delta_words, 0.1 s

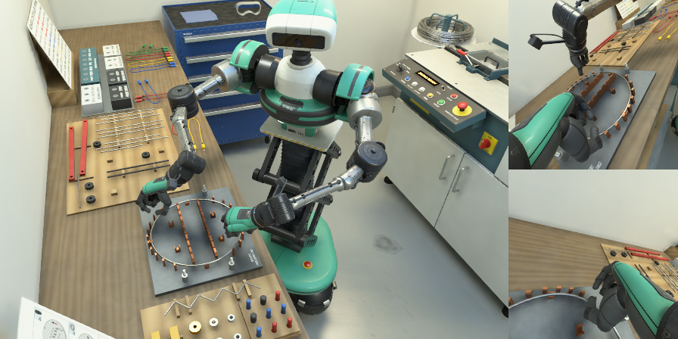R -295 906 907, -12 97 -21, -97 -7 22, 6, tips 18 31 106, 18 61 108, 6 43 74, -10 39 65, -21 39 60. L -36 905 844, -9 97 24, 96 14 -22, 5, tips 18 -32 106, 18 -61 108, 6 -44 74, -10 -39 64, -22 -39 59. Base. Camera 965, 1 63 78, 100 -1 0

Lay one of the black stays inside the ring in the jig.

R up 6 tipaway 0 close 2t500501500i500499501m500500500r500501500l500500500 L up 6 tipaway 0 open 1t500501500i500501500m500500500r500499501l500500499 B500500500
